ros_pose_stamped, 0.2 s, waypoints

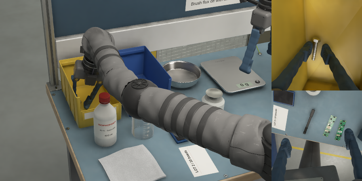R 327 -94 271, 0 0 -100, 2 -100 0, 124. L 772 218 24, 23 15 -96, -51 -82 -25, 21. Camera -241 926 925, 60 -57 -57, -68 -73 2
right_pose: {position: {x: 0.3269, y: -0.0941, z: 0.2709}, orientation: {x: -1.000, y: -0.011, z: 0.001, w: 0.001}}
right_gripper: {position: 0.1240}
left_pose: {position: {x: 0.7715, y: 0.2178, z: 0.0243}, orientation: {x: -0.950, y: 0.280, z: -0.089, w: 0.105}}
left_gripper: {position: 0.0210}

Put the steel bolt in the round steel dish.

left_pose: {position: {x: 0.7665, y: 0.2055, z: 0.0224}, orientation: {x: -0.957, y: 0.267, z: -0.097, w: 0.054}}
